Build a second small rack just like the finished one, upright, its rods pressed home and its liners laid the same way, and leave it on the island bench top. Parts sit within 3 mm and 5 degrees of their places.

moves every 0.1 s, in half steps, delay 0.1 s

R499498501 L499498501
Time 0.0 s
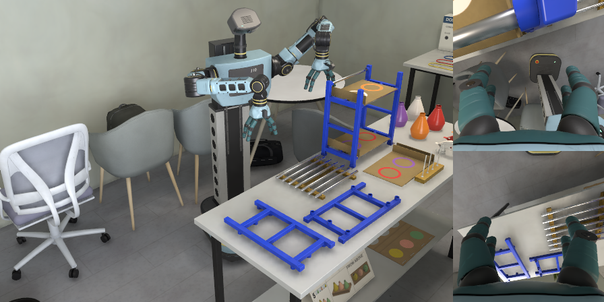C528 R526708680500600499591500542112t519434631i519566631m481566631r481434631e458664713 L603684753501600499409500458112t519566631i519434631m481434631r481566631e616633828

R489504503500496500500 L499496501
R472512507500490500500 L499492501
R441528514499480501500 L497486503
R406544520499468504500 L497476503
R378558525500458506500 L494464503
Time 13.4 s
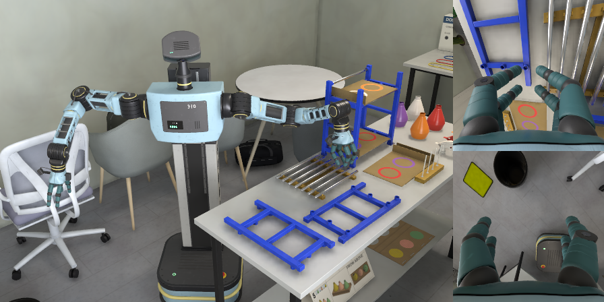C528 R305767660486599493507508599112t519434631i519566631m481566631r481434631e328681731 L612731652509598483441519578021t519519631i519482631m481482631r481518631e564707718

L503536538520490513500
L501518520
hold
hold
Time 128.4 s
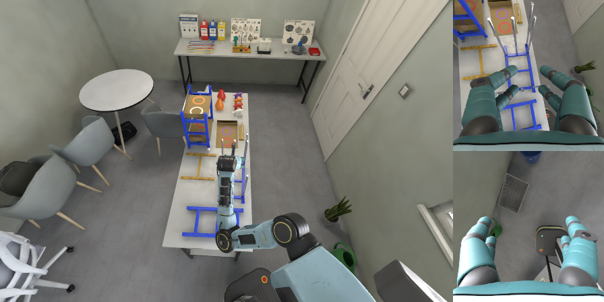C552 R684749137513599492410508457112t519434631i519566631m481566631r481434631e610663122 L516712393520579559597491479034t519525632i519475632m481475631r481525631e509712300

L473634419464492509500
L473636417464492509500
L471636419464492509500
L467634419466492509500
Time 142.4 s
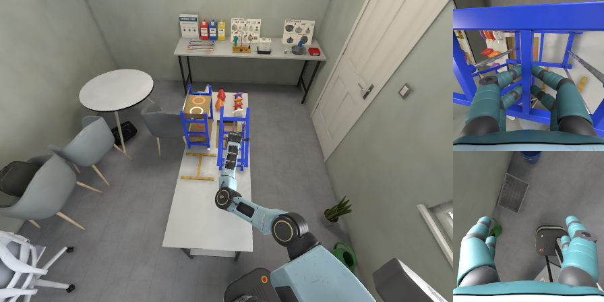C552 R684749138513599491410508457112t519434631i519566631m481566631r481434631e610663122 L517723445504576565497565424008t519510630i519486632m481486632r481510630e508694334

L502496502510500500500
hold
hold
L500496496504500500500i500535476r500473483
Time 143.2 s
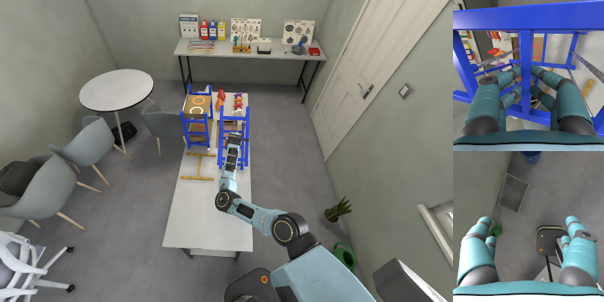C552 R684749138513599491410508457112t519434631i519566631m481566631r481434631e610663122 L517722446505573569497569428008t519510630i519486632m481486632r481509629e508695333

L499508480510500500500
L501514466514500500500
L500518444518500499500t500484493m500535477r500473484
L499520422522500499500
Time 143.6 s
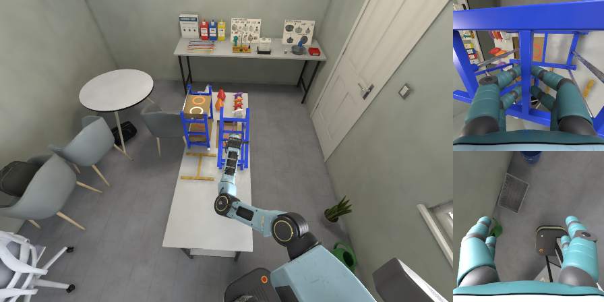C552 R684749138513599491410508457112t519434631i519566631m481566631r481434631e610663122 L517725442504569572498573431008t519510630i519486632m481486632r481509629e506699326

L497520402524500499500
L496524390526500499500
L498530388528500499500
L498536390528500499500
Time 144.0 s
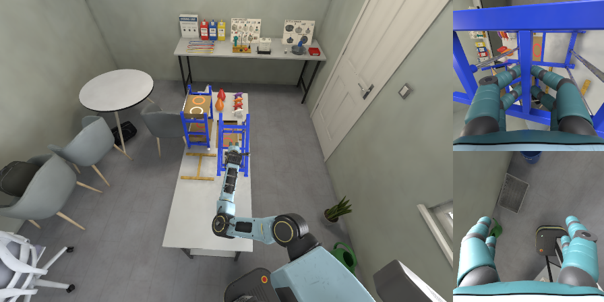C552 R684749137513599492410508457112t519434631i519566631m481566631r481434631e610663122 L516727428504560580498580440008t519509630i519486632m481486632r481509629e505706312

L498542390530502499500
L498548392530502499500
L498554394530502499500
L498560398530500499500i500536475r500473485
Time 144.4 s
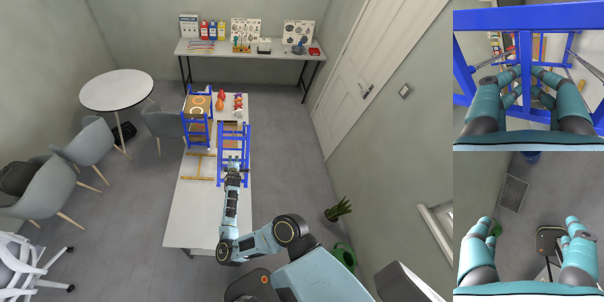C552 R684749137513599492410508457112t519434631i519566631m481566631r481434631e610663122 L515733410505546589498589454008t519510630i519486632m481486632r481510629e509712288

L497564402530500499500
L497572404532500499500
L495578410532500499500
L493586416534500499500
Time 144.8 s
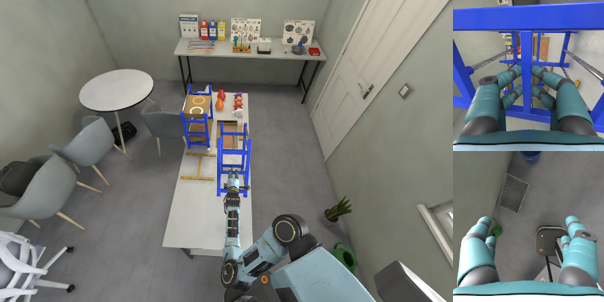C552 R684749137513599492410508457112t519434631i519566631m481566631r481434631e610663122 L515744392505527596499596473008t519510631i519487631m481487631r481510630e515708266

L493592424532500499500
L494594436532500499500
L496592446528500499500
L501588458524500499500
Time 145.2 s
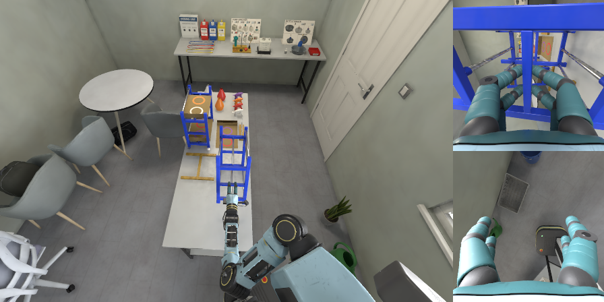C552 R684749137513599492410508457112t519434631i519566631m481566631r481434631e610663122 L514756382505512599500599488008t519511631i519487631m481487631r481511630e514706265

L501584466520500499500
L501584472518500499500
L499574476516500499500r501471483
L499558482
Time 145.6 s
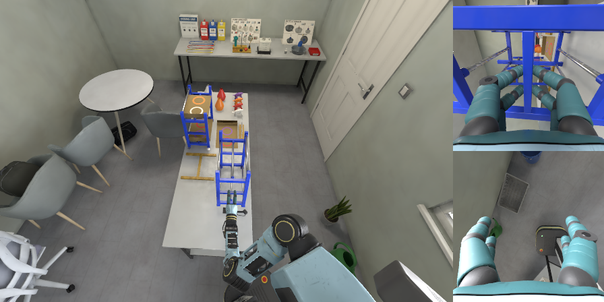C552 R684749137513599492410508457112t519434631i519566631m481566631r481434631e610663122 L514771375505498600501600502008t519512631i519488631m481488631r481512631e517713272

L500538490506500500500
L500520496
L500510500502500500500
hold
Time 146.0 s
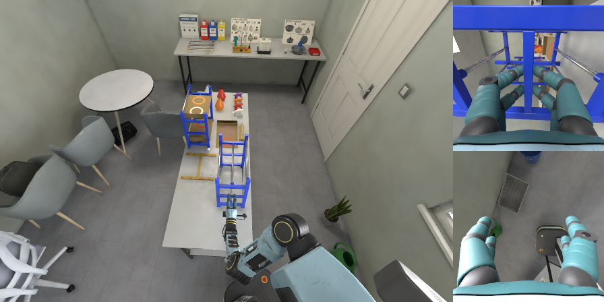C552 R684749137513599492410508457112t519434631i519566631m481566631r481434631e610663122 L514775374506495600501600505008t519512631i519488630m481488630r481512631e519716276

hold
hold
L500502502502500500500
Lt499481492i501533478r501470482
hold
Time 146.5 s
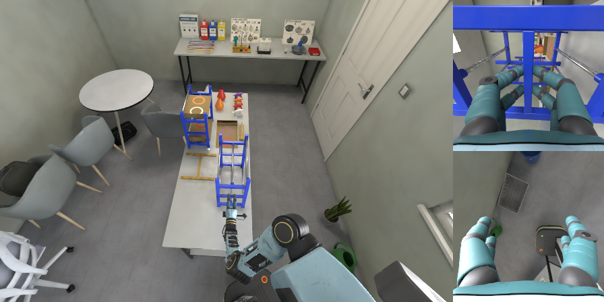C552 R684749137513599492410508457112t519434631i519566631m481566631r481434631e610663122 L514775374506494600501600506008t519512631i519488630m481488630r481512631e519716276

hold
L500500502502500500500
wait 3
Li500532480m500531481r500471483
L500502502498500500500t500491496i500517492m500516492r500485493
Lt500501500i500499500m500499500r500501500
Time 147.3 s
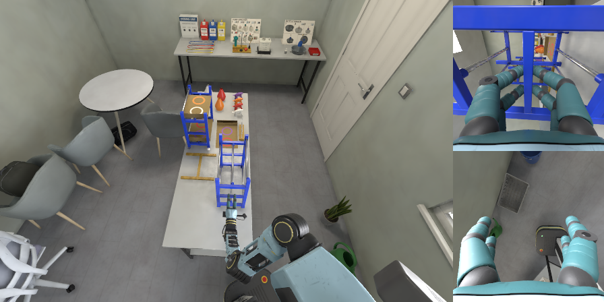C552 R684749137513599492410508457112t519434631i519566631m481566631r481434631e610663122 L514775374506494600501600506008t518512632i519488630m481488630r481512631e519716277

Lt500502500i500498500m500498500r500502500
Lt500504500i500496500m500496500r500504500
Lt500512500i500489500m500489500r500511500
Lt500514499i500486500m500486500r500513500
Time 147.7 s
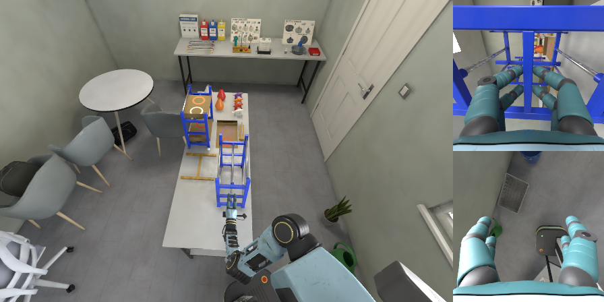C552 R684749137513599492410508457112t519434631i519566631m481566631r481434631e610663122 L514775374506495600501600505013t518514632i519485631m481485631r481514631e519716276

Lt500509499i500491500m500491500r500509500
L500500502i500497500m500497500
hold
Lt500499500
L500502494498500500500
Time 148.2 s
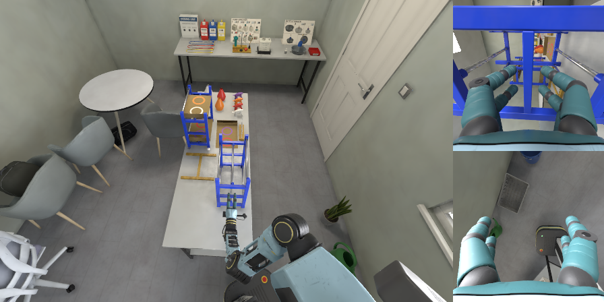C552 R684749137513599492410508457112t519434631i519566631m481566631r481434631e610663122 L514775374506494600501600506036t518526631i519474631m481474631r481525631e519716276

L499504482496500502500
L499506458
L498506432
L497504424
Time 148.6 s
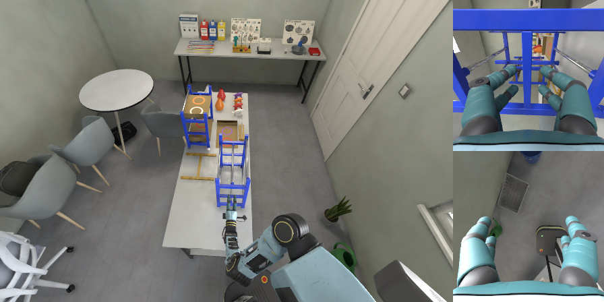C552 R684749137513599492410508457112t519434631i519566631m481566631r481434631e610663122 L514776370506496600500600504035t518525631i519475631m481475631r481525631e519715274

L496504434
L496502456
hold
L500502494
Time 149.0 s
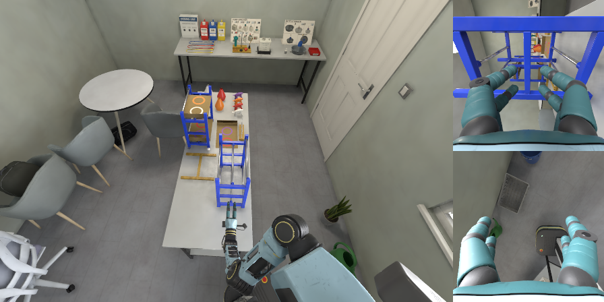C552 R684749137513599492410508457112t519434631i519566631m481566631r481434631e610663122 L513776359506496600500600504035t518525631i519475631m481475631r481525631e519713268

hold
hold
hold
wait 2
L500502504
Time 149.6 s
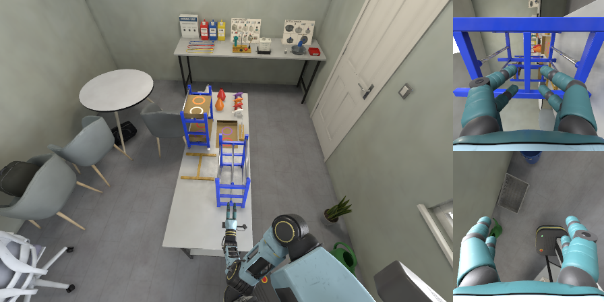C552 R684749137513599492410508457112t519434631i519566631m481566631r481434631e610663122 L513776359506496600500600504035t518525631i519475631m481475631r481525631e520712268

L500504506
hold
hold
hold
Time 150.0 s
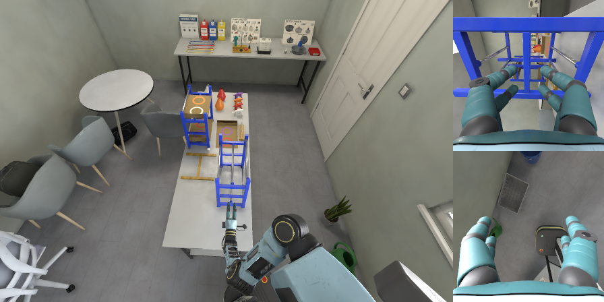C552 R684749137513599492410508457112t519434631i519566631m481566631r481434631e610663122 L513777359506496600500600504035t518525631i519475631m481475631r481525631e520713268

hold
hold
Le484494509
Le476490513
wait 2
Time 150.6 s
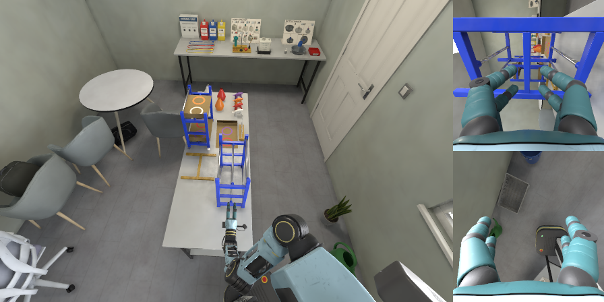C552 R684749137513599492410508457112t519434631i519566631m481566631r481434631e610663122 L513777359506496600500600504035t518525631i519475631m481475631r481525631e518712269

hold
hold
hold
B500500501
B500499504
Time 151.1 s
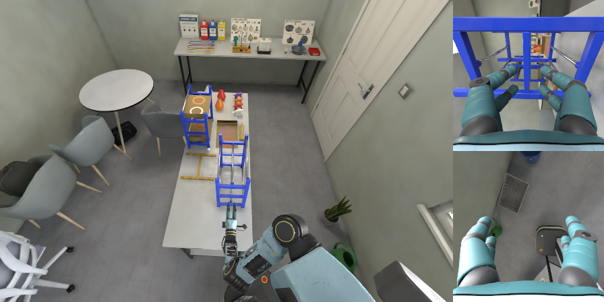C552 R684749137513599492410508457112t519434631i519566631m481566631r481434631e610663122 L513777359506496600500600504035t518525631i519475631m481475631r481525631e517712270

B501498510
B501497516
B501496522
B501495527
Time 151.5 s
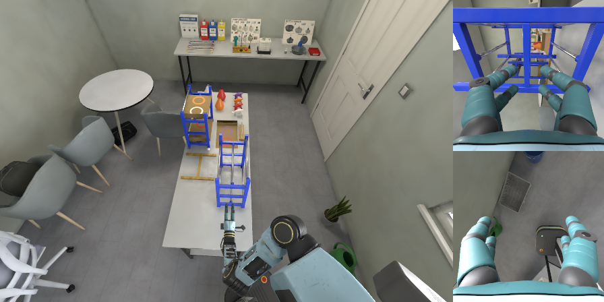C552 R688749140514599492412508454112t519434631i519566631m481566631r481434631e613663123 L510777357502496600500600504035t518525631i519475631m481475631r481525631e516712268

B502494533
B502493539
B503492544
B503491549
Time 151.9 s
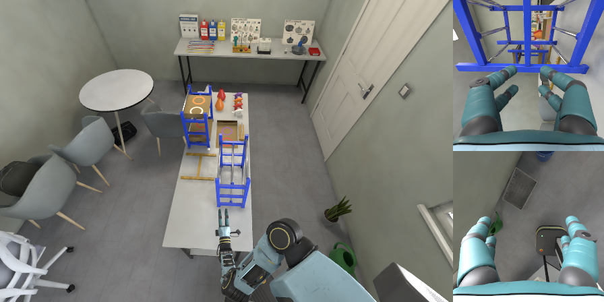C552 R701749154514599494418508443112t519434631i519566631m481566631r481434631e630663127 L498777346490496599500600504035t518525631i519475631m481475631r481525631e515712259

B503490554
B503489558
B504489562
B505488567
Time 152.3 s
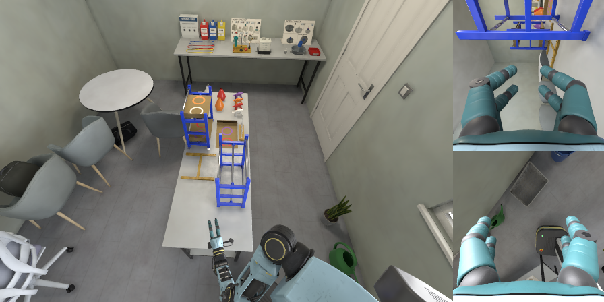C552 R714749171515599496427508432112t519434631i519566631m481566631r481434631e646663133 L485777332476496597499600504035t518525631i519475631m481475631r481525631e515712250

B505487571
B504486574
B504486576
B505486579
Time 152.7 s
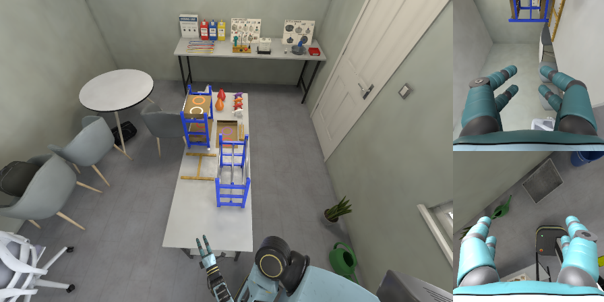C552 R731749205516599500446508416112t519434631i519566631m481566631r481434631e676663153 L469777305453496588498600503035t518525631i519475631m481475631r481525631e519712231

B506486582
B506485584
B505484585
B505484586
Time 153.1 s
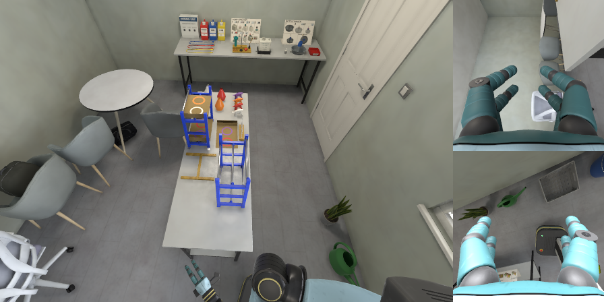C552 R738749242515599504468508405112t519434631i519566631m481566631r481434631e698663178 L460777275433496574497600503035t518525631i519475631m481475631r481525631e527712215

B506485586
B506485587
B506484587
B506484586
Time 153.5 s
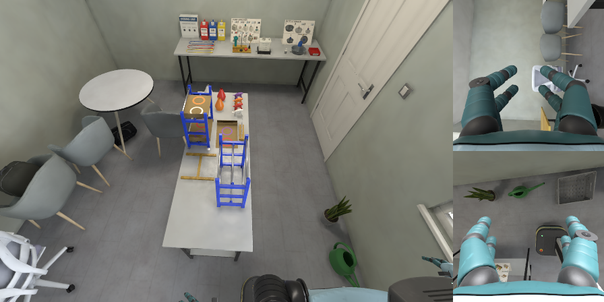C552 R737749276514599507491508401112t519434631i519566631m481566631r481434631e710663201 L459777246418496557497600502035t518525631i519475631m481475631r481525631e535712204

B506484585
B505485584
B505485582
B505486580
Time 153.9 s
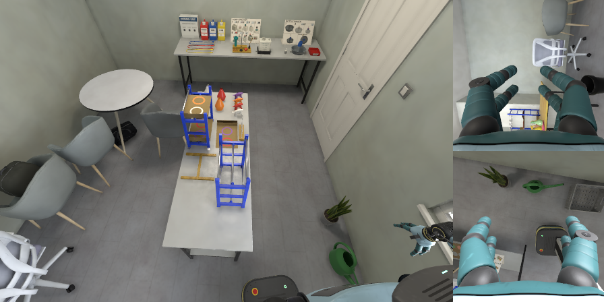C552 R727749314512599510516508402112t519434631i519566631m481566631r481434631e720663235 L465776214406496534496600501035t518525631i519475631m481475631r481525631e550712193

B505486577
B505487574
B505487571
B504488568
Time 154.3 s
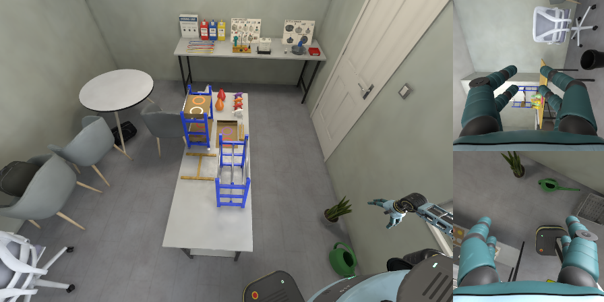C552 R710749344509599513538508408112t519434631i519566631m481566631r481434631e721663266 L477777187401496512496600500035t518525631i519475631m481475631r481525631e565712186

B504488564
B503489560
B503490555
B503491550
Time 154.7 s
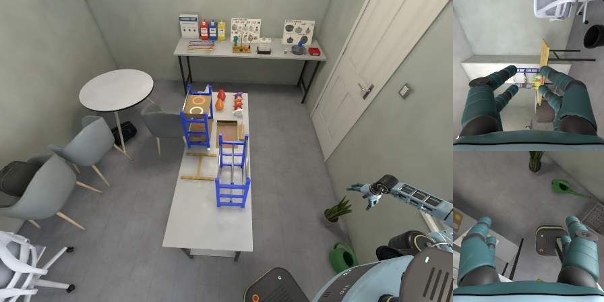C552 R691749365507599514554508416112t519434631i519566631m481566631r481434631e716663291 L492777168400496493496600500035t518525631i519475631m481475631r481525631e579712183

B503492545
B502493540
B502494534
B502494529
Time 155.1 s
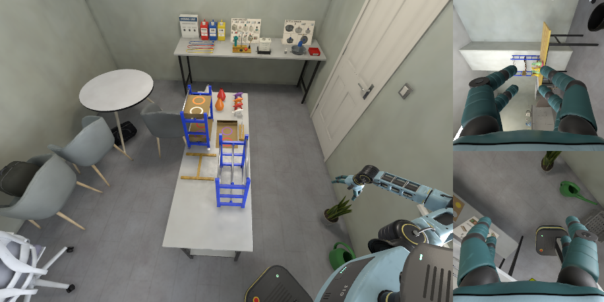C552 R675749378505599515565508424112t519434631i519566631m481566631r481434631e710663309 L504777156402496480496600499035t518525631i519475631m481475631r481525631e588712182

B501495523
B501497518
B501498512
hold
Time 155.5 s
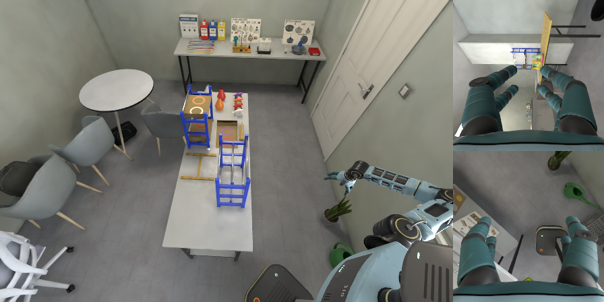C552 R667749384504599515570508429112t519434631i519566631m481566631r481434631e705663318 L511776151404496474496600499035t518525631i519475631m481475631r481525631e594712183

B500499501
B501497501
B502493502
B504490504
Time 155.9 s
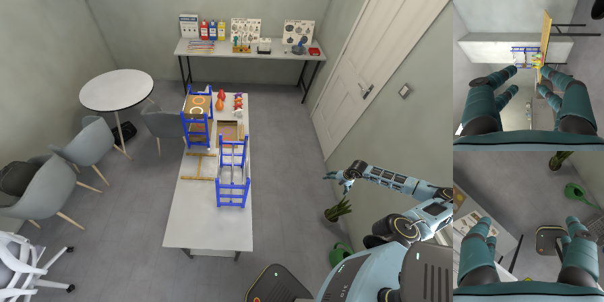C552 R667748385504599515570508429112t519434631i519566631m481566631r481434631e705663320 L512777151404496473496600499035t518525631i519475631m481475631r481525631e595712184

B505487505
B507484506
B508481507
B509478508
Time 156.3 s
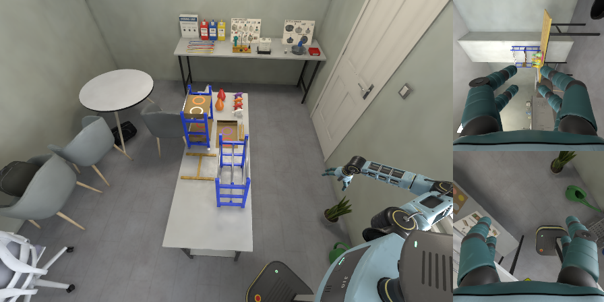C552 R667749391503599515571508430112t519434631i519566631m481566631r481434631e706663326 L516777156404496472496600499035t518525631i519475631m481475631r481525631e598712188

B510474509
B511471510
B512469511
B513466513
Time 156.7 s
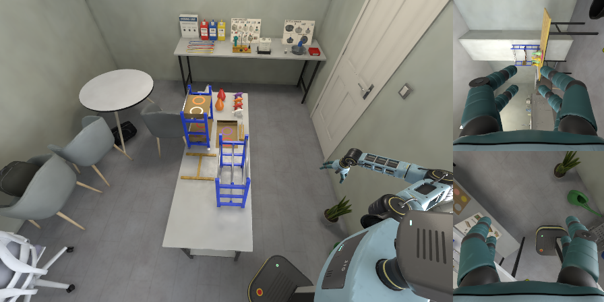C552 R668749406503599516573508433112t519434631i519566631m481566631r481434631e709663343 L524777166405496469496600499035t518525631i519475631m481475631r481525631e606712202

B515463514
B516461514
B517458515
B518456516
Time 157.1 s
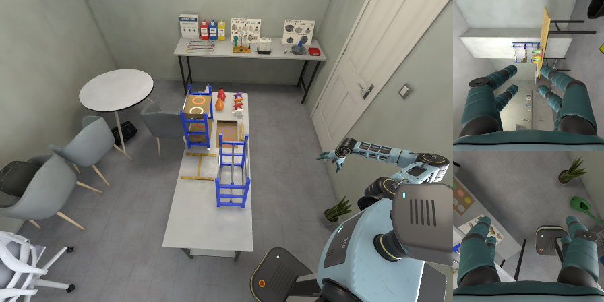C552 R668749425502599516576508436112t519434631i519566631m481566631r481434631e711663364 L534777179407496465496600499035t518525631i519475631m481475631r481525631e614712218

B519453517
B519451518
B520449519
B521447520
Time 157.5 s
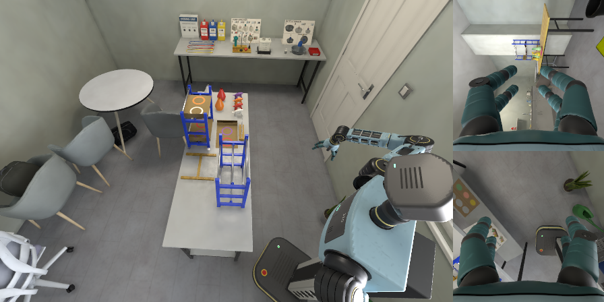C552 R667749448501599516580508440112t519434631i519566631m481566631r481434631e714663390 L547777195409496460496600498035t518525631i519475631m481475631r481525631e624712239

B522445520
B523443521
B524442521
B525440522
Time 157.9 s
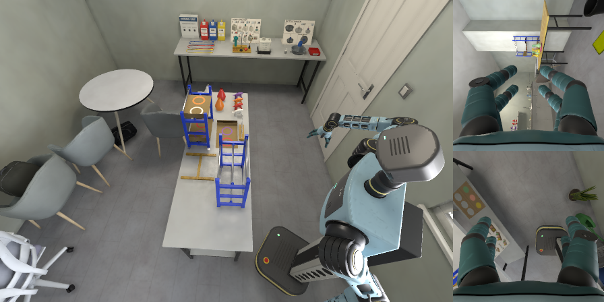C552 R664749476500599516583508445112t519434631i519566631m481566631r481434631e714663420 L560777216411496454496600498035t518525631i519475631m481475631r481525631e635712264

B525439523
B525438523
B526437523
B527436523
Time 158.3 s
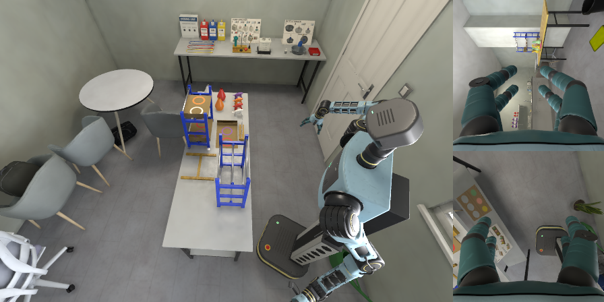C552 R659749502499599516586508450112t519434631i519566631m481566631r481434631e713663445 L571777236414496449497600498035t518525631i519475631m481475631r481525631e642712285

B527435524
B526434524
B527434525
B527434525
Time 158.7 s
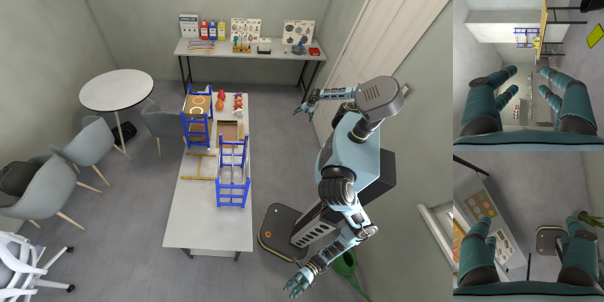C552 R651749536498599516590508457112t519434631i519566631m481566631r481434631e708663488 L584777264419496442497600498035t518525631i519475631m481475631r481525631e652712323

B527433524
B527433524
B528433525
B527434525
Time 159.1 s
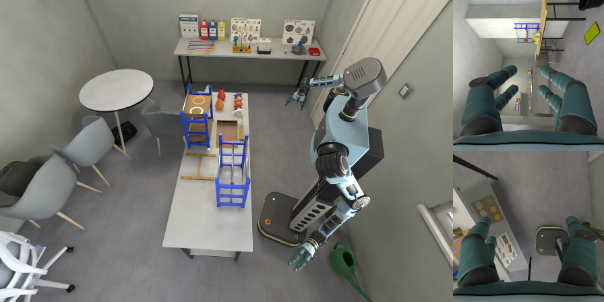C552 R642749563497599515593508463112t519434631i519566631m481566631r481434631e704663515 L593777288423496437497600497035t518525631i519475631m481475631r481525631e656712346

B527434524
B527435523
B526436523
B526437524
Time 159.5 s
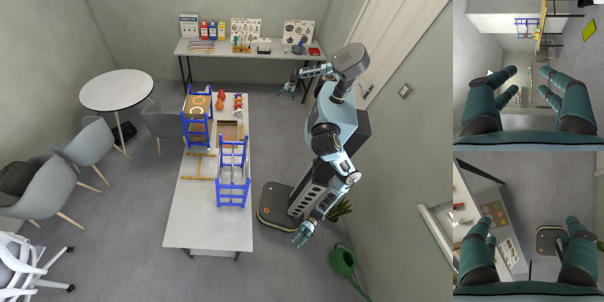C552 R628749597496599515595508471112t519434631i519566631m481566631r481434631e693663557 L602777318428496431497600497035t518525631i519475631m481475631r481525631e660712385

B526437523
B525438522
B524440522
B524442522
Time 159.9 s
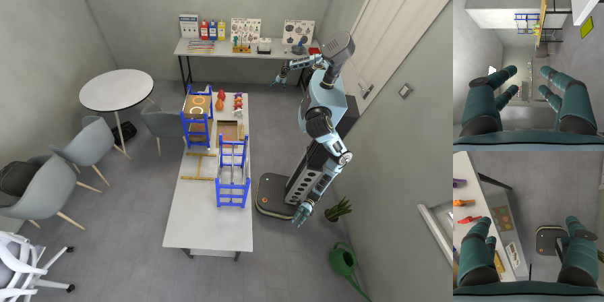C552 R617749620495599515597508476112t519434631i519566631m481566631r481434631e685663581 L607777341432496427497600497035t518525631i519475631m481475631r481525631e661712408

B523443521
B522445520
B521447520
B521449519
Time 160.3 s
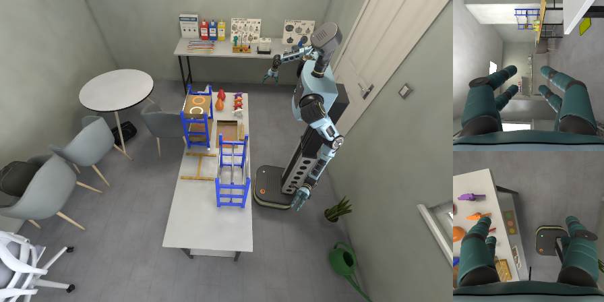C552 R601749647494599514598508483112t519434631i519566631m481566631r481434631e670663616 L611777367437496422498600497035t518525631i519475631m481475631r481525631e660712441

B520451518
B519453517
B518455516
B517458515
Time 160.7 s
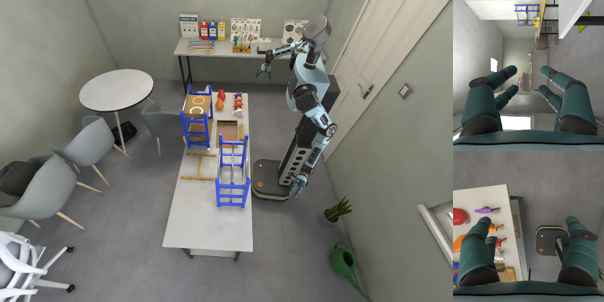C552 R590749664493599514599508488112t519434631i519566631m481566631r481434631e662663634 L613777385441496419498600497035t518525631i519475631m481475631r481525631e659712459

B516460515
B515463514
B514466513
B512469511
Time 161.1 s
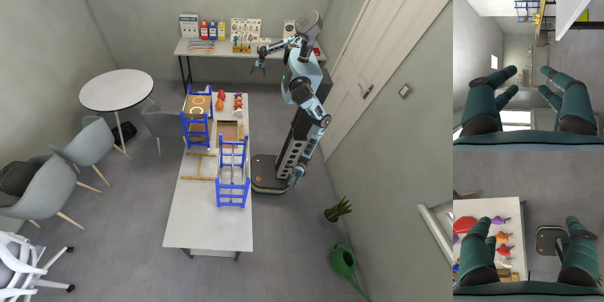C552 R578749681493599514599508493112t519434631i519566631m481566631r481434631e649663657 L614777403445496417498600497035t518525631i519475631m481475631r481525631e656712482

B511471510
B510474509
B509477509
B508480508
